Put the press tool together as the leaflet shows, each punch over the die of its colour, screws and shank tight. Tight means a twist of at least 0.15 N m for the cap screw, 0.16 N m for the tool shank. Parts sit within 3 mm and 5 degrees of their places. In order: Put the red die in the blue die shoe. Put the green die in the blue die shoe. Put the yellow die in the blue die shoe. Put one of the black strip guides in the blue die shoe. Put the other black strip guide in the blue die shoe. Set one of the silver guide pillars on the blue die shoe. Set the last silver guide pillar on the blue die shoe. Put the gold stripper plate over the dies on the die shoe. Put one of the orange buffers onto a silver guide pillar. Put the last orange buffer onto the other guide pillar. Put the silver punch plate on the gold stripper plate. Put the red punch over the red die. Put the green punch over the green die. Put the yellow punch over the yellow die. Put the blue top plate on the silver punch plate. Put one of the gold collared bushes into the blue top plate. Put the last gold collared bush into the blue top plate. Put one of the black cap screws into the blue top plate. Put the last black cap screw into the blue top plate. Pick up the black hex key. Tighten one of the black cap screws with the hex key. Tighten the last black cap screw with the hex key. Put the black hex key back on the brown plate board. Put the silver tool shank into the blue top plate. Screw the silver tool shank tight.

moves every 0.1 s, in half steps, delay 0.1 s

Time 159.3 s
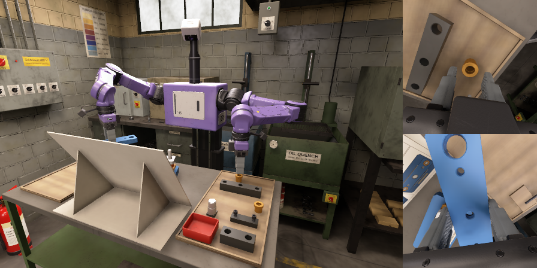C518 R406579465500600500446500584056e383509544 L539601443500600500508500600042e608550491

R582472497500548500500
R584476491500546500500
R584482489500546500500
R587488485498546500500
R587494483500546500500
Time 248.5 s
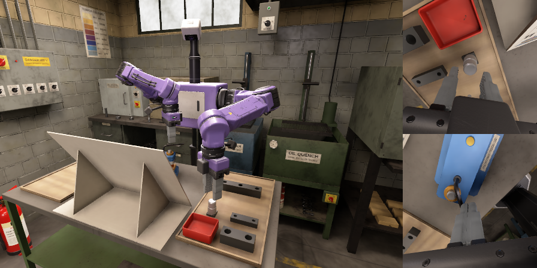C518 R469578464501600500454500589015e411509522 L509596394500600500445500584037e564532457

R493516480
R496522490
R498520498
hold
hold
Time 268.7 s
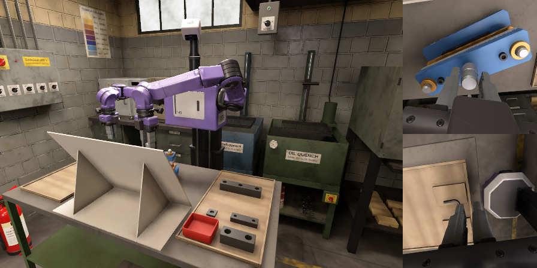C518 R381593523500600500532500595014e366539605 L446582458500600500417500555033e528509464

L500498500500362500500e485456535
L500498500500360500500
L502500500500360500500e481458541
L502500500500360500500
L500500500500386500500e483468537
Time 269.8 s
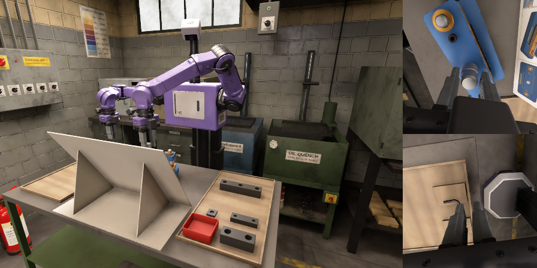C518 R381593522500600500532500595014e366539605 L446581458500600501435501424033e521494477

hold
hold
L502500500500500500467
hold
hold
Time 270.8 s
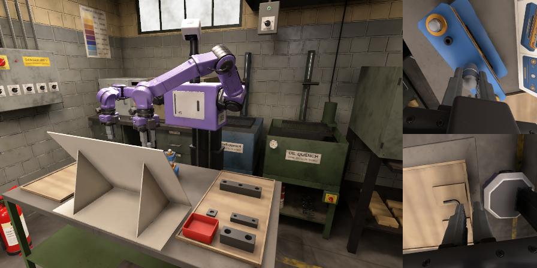C518 R381593523500600500532500595014e366539605 L446581458500600500420500440024e522495476

L500500500502640500500
L500500500502640500500e524550455
L500500500502638500500
L500500500500638500500e517552463
L500500500500638500500
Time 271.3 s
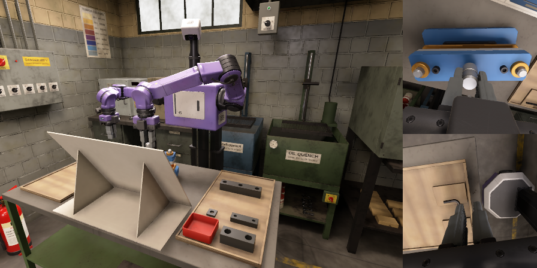C518 R381593522500600500532500595014e366539605 L446582458500600500407500537024e527505467

L500500500500640500500e513554468
L500500500500640500500
L500500500500640498500e507554474
L500500500500640498500
L500500500500640500500e505556478
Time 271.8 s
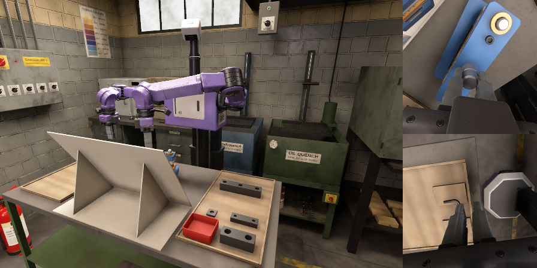C518 R381593522500600500532500595014e366539605 L446582458500600500484500599024e529515461

L500500500500640500500
L500500500500638500500e503552484
L500500500500638500500
L500500500500640500500e500554488
L500500500500640500500
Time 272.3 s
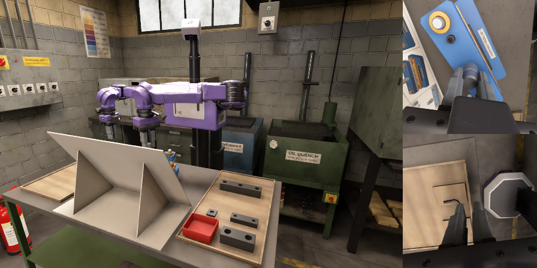C518 R381593523500600500532500595014e366539605 L446582458500600500576500564024e530526457

L500500500500640500500e498554492
L500500500500640500500
L500500502500640500500e496552496
L500500502500640500500
L500500502500640500500e492550498
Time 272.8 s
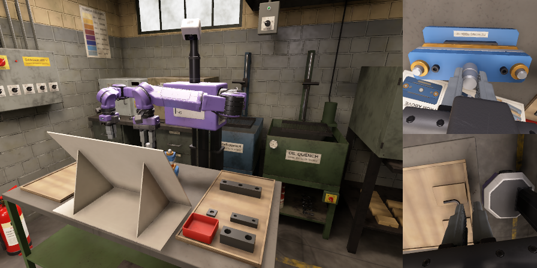C518 R381593523500600500532500595014e366539605 L446582458500600500594500467024e530537455

L500500500500640500500
L500500500500640500500e490554504
L500500500500640500500
L500500500500638500500e488554508
L500500500500614500500
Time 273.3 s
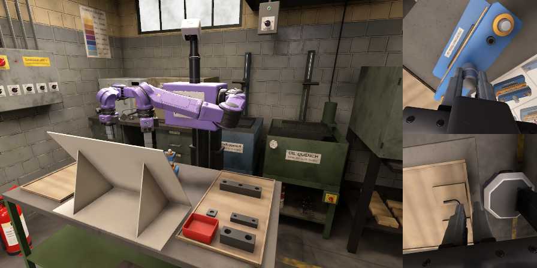C518 R381593523500600500532500595014e366539605 L446582458500600500520500402024e528547456

L500500500500570500500
L500500500500530500500
hold
hold
hold
L500500500500500500510
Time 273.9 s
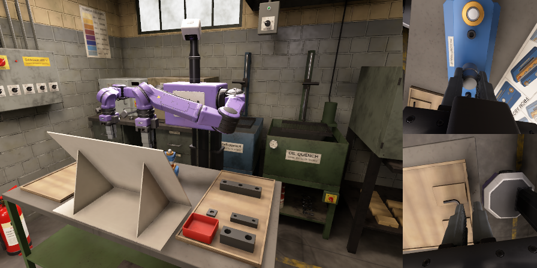C518 R381593523500600500532500595014e366539605 L446582458500600500479500402024e526552457

L500500500500500500509
hold
hold
L500500502500476500500
L500500502500432500500e506480496
L502498500500390500500
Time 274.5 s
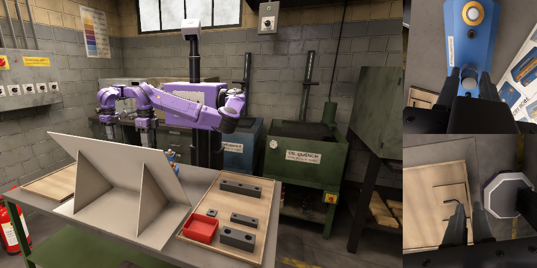C518 R381593523500600500532500595014e366539605 L446582458500600500481500402033e526552456

L502498500500366500500e514454492
Re500500500 L502498498500360500500
L500500500500360500500e512456496
L500498500500360500500
L500502500500362500500e508454500
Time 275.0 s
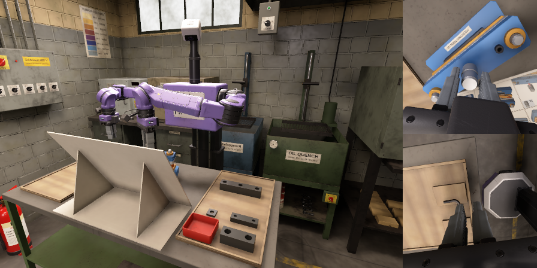C518 R381593522500600500532500595014e366539605 L446582458500600500566500424033e528543455

L500500500500360500500
L500498500500360500500e506452504
L500496500500360500500
L500498500500362500500e506456506
L500500500500362500500
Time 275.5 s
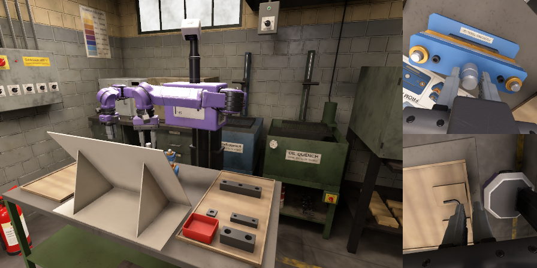C518 R381593523500600500532500595014e366539605 L446582458500600500598500518033e530532456

L500500500500360500500e502454510
L500500500500360500500
L500498500500360500500e502454514
L500498500500362500500
L502498500500360500500e495454518
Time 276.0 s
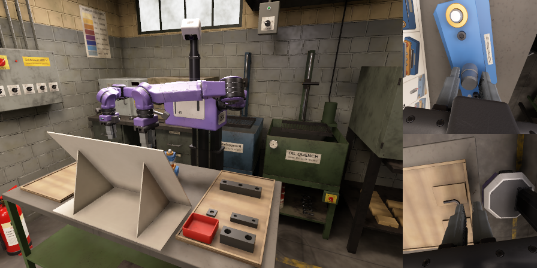C518 R381593523500600500532500595014e366539605 L446582458500600500535500594033e530522458

L502500500500360500500
L502500500500360500500e493452524
L500500500500362500500
L500498500500362500500e489454528
L500498500500360500500
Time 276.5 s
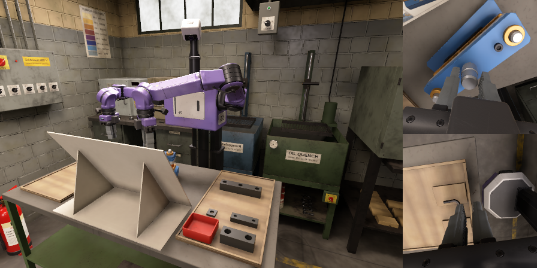C518 R381593523500600500532500595014e366539605 L446582458500600500438500578033e528511463

L500498500500360500500e487454532
L500500500500360500500
L500500500500360500500e483456537
L500500500500360500500
L500498500500362500500e478460543
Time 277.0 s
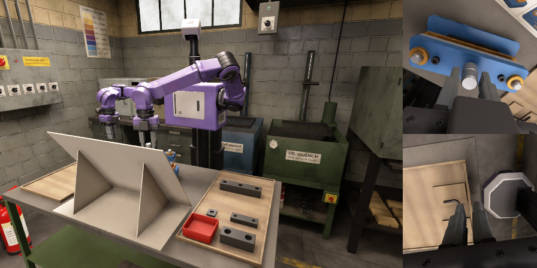C518 R381593523500600500532500595014e366539605 L446582458501600500401501487033e525501470

L500498500500386500500
L500498500498430500500
hold
L502500500500494500500
hold
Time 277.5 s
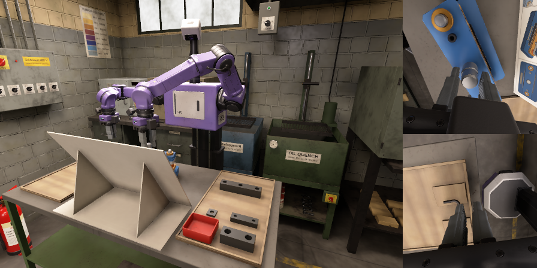C518 R381593523500600500532500595014e366539605 L446582458500600500435500424033e521494478

hold
L500500500500500500467
L500500500
hold
hold
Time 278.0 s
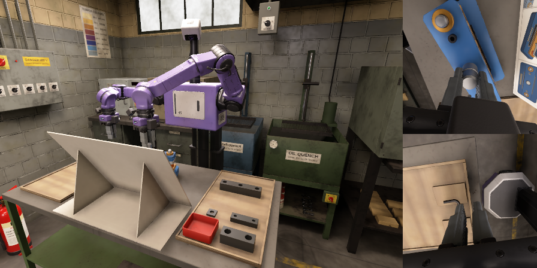C518 R381593522500600500532500595014e366539605 L446582458500600500435500424024e521495477

L500500500500526500500
L500500500500570500500e517522473
L500500500500610500500
L500500500500632502500e526542453
L500500500502638500500
L500500500502640502500e524550455
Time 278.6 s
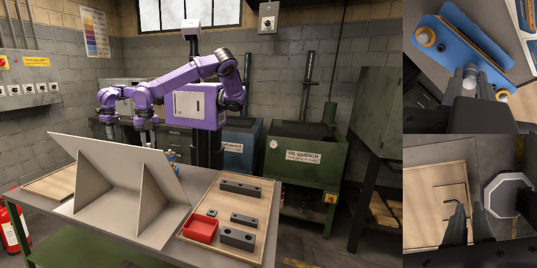C518 R381593522500600500532500595014e366539605 L446582458501600500406501466024e524499472

L500500500500640500500
L500500502500638500500e519552463
L500500502500638500500
L500500500502638500500e511554468
L500500500502640500500
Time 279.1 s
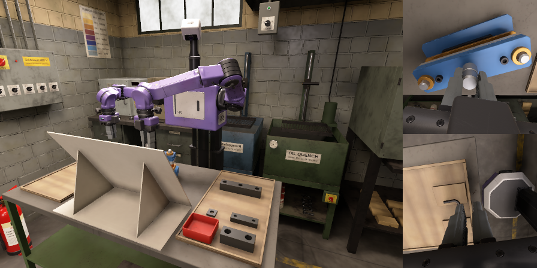C518 R381593522500600500532500595014e366539605 L446582458500600499423501563024e528509464

L500500500502640500500e509552474
L500500502500640500500e507554476
L500500502500640500500
L500500502500640500500e503552482
L500500500500640500500
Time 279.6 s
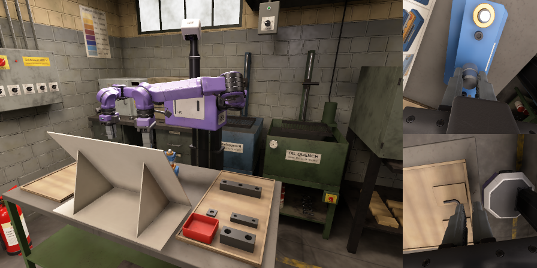C518 R381593522500600500532500595014e366539605 L446582458500600499515501599024e530520459

L500500500500640500500e500554486
L500500500500640500500
L500500500500640500500e498556490
L500500500500640500500
L500500500500638500500e496554494
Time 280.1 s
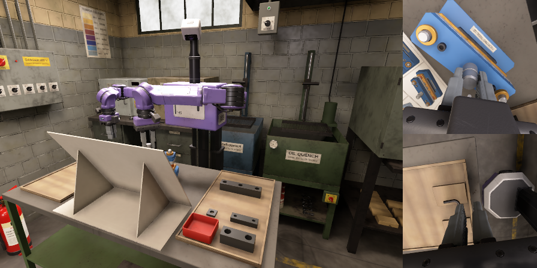C518 R381593522500600500532500595014e366539605 L446582458500600500593500537024e530530456

L500500500500638500500
L500500500500640500500e494552498
L500500500500640500500
L500500500500640500500e492550502
L500500502500640500500
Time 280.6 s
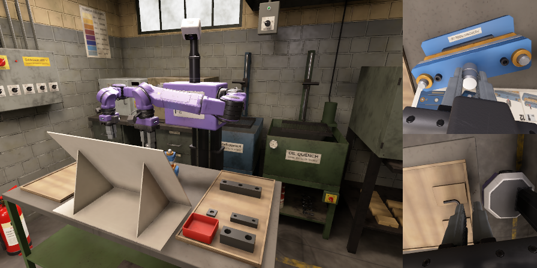C518 R381593523500600500532500595014e366539605 L446582458500600500580500440024e529541455

L500500502500640500500e488552506
L500500500500640500500
L500500500500614500500e490544508
L500500500500570500500
L500500500500530500500
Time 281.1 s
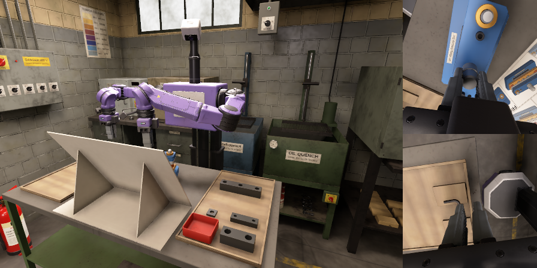C518 R381593522500600500532500595014e366539605 L446582458500600500491500400024e526551456

hold
hold
hold
L500500500500500500510
L500500500500500500509
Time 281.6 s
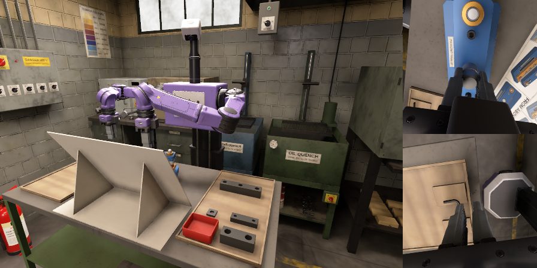C518 R381593523500600500532500595014e366539605 L446582458500600500478500402024e526553457

hold
hold
L500500502500474500500
L500500502500430500500e506480496
L500500500500390500500
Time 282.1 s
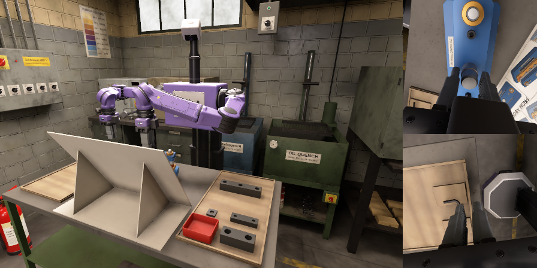C518 R381593523500600500532500595014e366539605 L446582458500600500481500402033e526552457

L502498500500368500500
L502498498500362500500e514448492
L500498500500360500500
L500500500500360500500e512456498
L500500500500360500500
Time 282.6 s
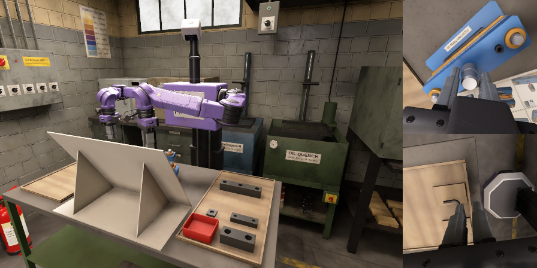C518 R381593523500600500532500595014e366539605 L446582458500600500565500424033e528543455

L500500500500360500500e506454502
L500498500500360500500
L500498500500360500500e506458504
L502498500500362500500
L502500500500362500500e502454508
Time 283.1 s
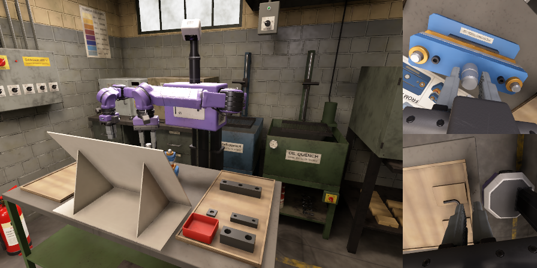C518 R381593523500600500532500595014e366539605 L446582458500600500598500518033e530532456

L500500500500362500500
L500500500500360500500e496450514
L500498500500360500500e498452514
L500498500500360500500
L500498500500360500500e495452518
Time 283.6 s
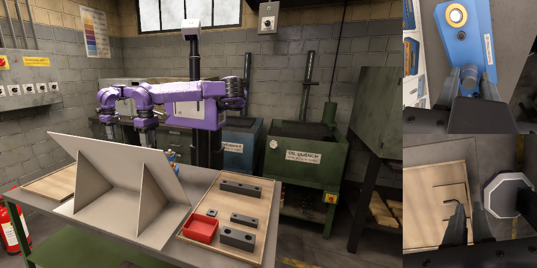C518 R381593523500600500532500595014e366539605 L446582458500600500535500593033e530522458

L500500500500360500500
L502500500500360500500e493454522
L502500500500362500500
L500498500500362500500e489454528
L500498500500362500500
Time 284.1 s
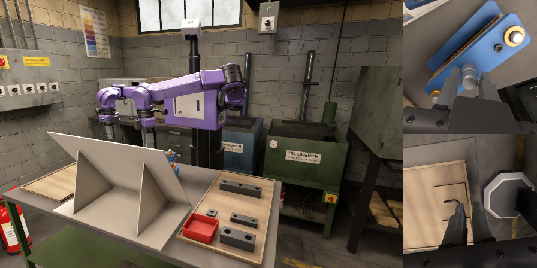C518 R381593523500600500532500595014e366539605 L446582458500600500438500578033e528511463

L500498500500360500500e485454533
L500500500500360500500
L500500500500360500500e483456537
L500500500500360502500
L500498500500360502500e480460543
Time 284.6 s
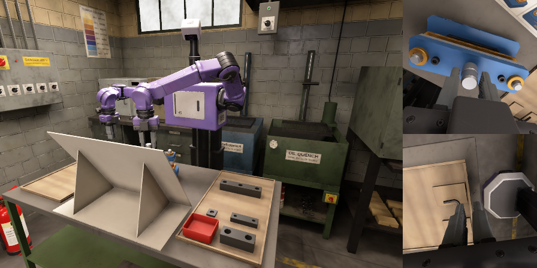C518 R381593523500600500532500595014e366539605 L446582458501600500401501487033e525501470

L502500500500386500500
L500498500500430500500
hold
hold
L502500498
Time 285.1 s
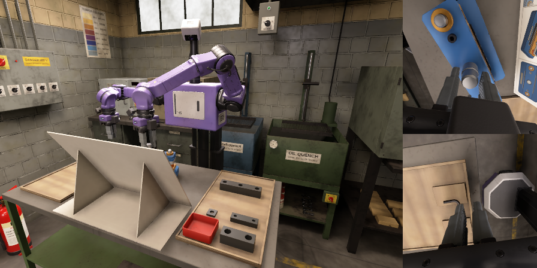C518 R381593523500600500532500595014e366539605 L446582458500600500435500424033e521495477

L502500498500500500500
L502500500500500500467
hold
hold
hold
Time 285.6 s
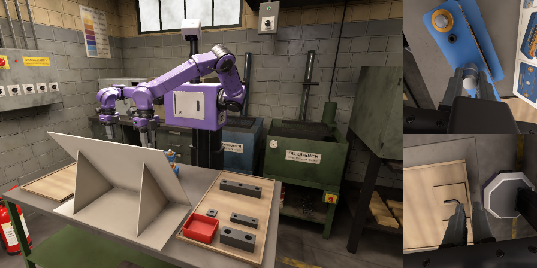C518 R381593523500600500532500595014e366539605 L446582458500600500435500424024e521495477

L500500500500524500500
L500500500500566500500e513520472
L500500500500606500500
L500500500500626500500e524542455
L500500500500632500500
L500500502500632500500e521548459
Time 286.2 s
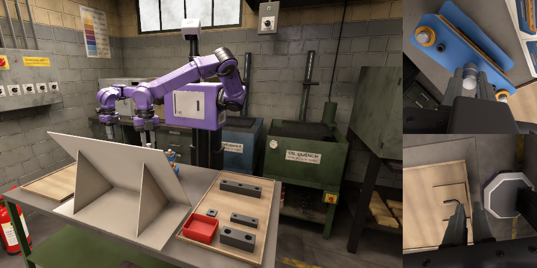C518 R381593522500600500532500595014e366539605 L446582458500600500407500464024e524499472

L500500502500634500500
L500500500502634500500e515550463
L500500500502634500500
L500500500502632500500e513552468
L500500502500632500500
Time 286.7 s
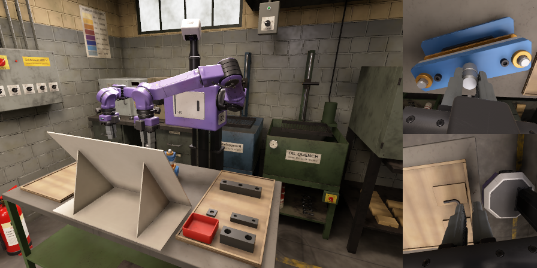C518 R381593522500600500532500595014e366539605 L446582457500600500419500558024e528509464

L500500502500632500500e509552474
L500500502500634500500
L500500500500634500500e505552478
L500500500500634500500
L500500500500634500500e503550484
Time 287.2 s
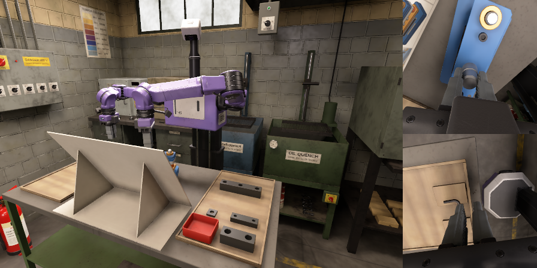C518 R381593522500600500532500595014e366539605 L446582458500600500504500600024e530519459

L500500500500632500500
L500500500500632500500e500550488
L500500500500632500500
L500500500500634500500e500554490
L500500500500634500500
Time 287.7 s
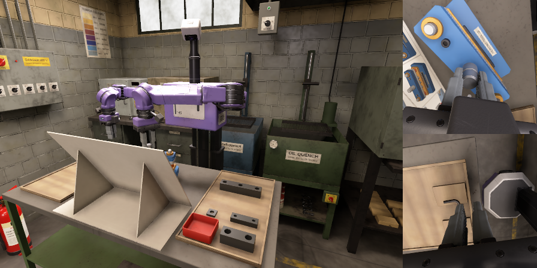C518 R381593522500600500532500595014e366539605 L446582458500600500585500552024e530529456

L500500500500634500500e498554494
L500500500500634500500
L500500502500634500500
L500500500500618500500e494542500
L500500500500590500500
